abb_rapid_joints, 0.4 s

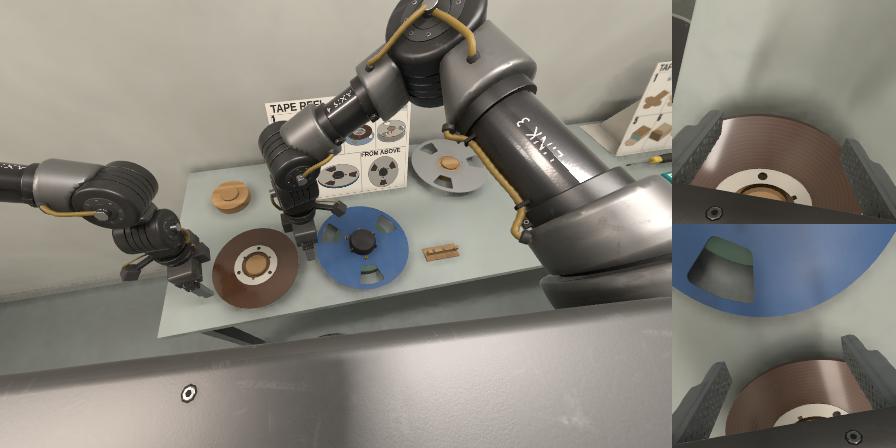R joints 103 -11 -121 100 -55 7 102, 417 37 97, 0 -1 -100, -99 -15 1, 90. L joints 96 44 -122 134 -66 -16 100, 359 291 76, 0 0 -100, 97 25 0, 95. Torso joints 779. Base. Head -6 58. Camera 119 -7 640, 53 -6 -85, -11 -99 0
T_ROB_R: MoveAbsJ [103.2,-11.3,-121.2,100.3,-54.9,7.5,101.8], vmax, fine, tool0;
T_ROB_R: g_MoveTo 90.0;
T_ROB_L: MoveAbsJ [96.1,43.9,-122.4,134.4,-66.1,-16.0,100.5], vmax, fine, tool0;
T_ROB_L: g_MoveTo 94.8;
Set_torso [778.5];
Set_base [0.0,0.0,0.0];
Set_head [-6.1,58.0];

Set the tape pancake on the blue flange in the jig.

T_ROB_R: MoveAbsJ [97.0,-14.3,-120.9,93.3,-57.3,4.8,93.8], vmax, fine, tool0;
T_ROB_L: MoveAbsJ [93.6,45.9,-123.2,132.4,-64.8,-18.2,95.8], vmax, fine, tool0;
T_ROB_L: g_MoveTo 89.8;
Set_torso [779.7];
Set_base [0.2,0.0,0.0];
